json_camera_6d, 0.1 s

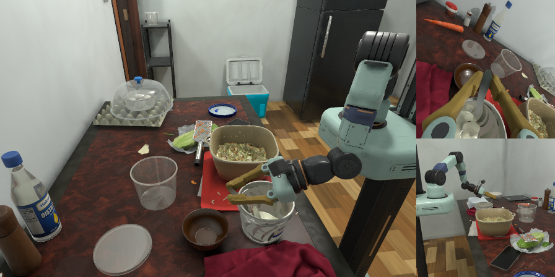R 57 118 558, -90 32 31, -4 -75 66, 13. Camera 1281, -1 -86 -51
{"arm": {"position": [0.057, 0.118, 0.558], "rotation": [-0.443, -0.577, -0.686, -0.043, -0.751, 0.659], "gripper": 0.013}}

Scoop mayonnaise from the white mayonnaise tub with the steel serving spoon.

{"arm": {"position": [0.058, 0.121, 0.565], "rotation": [-0.522, -0.568, -0.637, -0.017, -0.739, 0.673], "gripper": 0.000}}
